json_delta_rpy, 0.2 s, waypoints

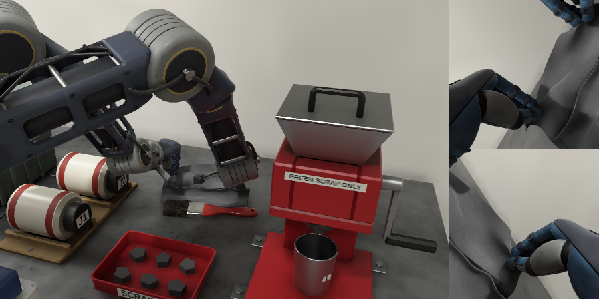R 832 -349 70, 47 8 -88, 84 27 48, 0, tips 12 32 105, 18 44 106, 4 44 106, -11 38 102. L 797 -202 73, 48 9 -87, -87 15 -46, 0, tips 13 -30 105, 18 -42 105, 3 -42 105, -11 -38 102. Camera -31 -596 580, 85 27 -45, 30 -95 1

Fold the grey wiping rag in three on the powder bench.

{"right": {"position": {"x": -1.5, "y": -4.0, "z": -0.3}, "rotation": {"roll": -0.1, "pitch": 0.2, "yaw": 0.1}, "thumb": {"thumb_x": 1.8, "thumb_y": 14.6, "thumb_z": -5.0}, "index": {"index_x": -1.0, "index_y": -8.0, "index_z": -3.2}, "middle": {"middle_x": -0.3, "middle_y": -4.1, "middle_z": -2.0}, "ring": {"ring_x": 0.0, "ring_y": -0.1, "ring_z": 0.0}}, "left": {"position": {"x": -1.4, "y": 2.0, "z": -0.2}, "rotation": {"roll": -0.5, "pitch": 0.2, "yaw": 0.0}, "thumb": {"thumb_x": 1.0, "thumb_y": -13.0, "thumb_z": -4.6}, "index": {"index_x": -0.8, "index_y": 7.1, "index_z": -2.7}, "middle": {"middle_x": 0.6, "middle_y": 3.0, "middle_z": -1.6}, "ring": {"ring_x": 0.0, "ring_y": -0.8, "ring_z": 0.0}}}
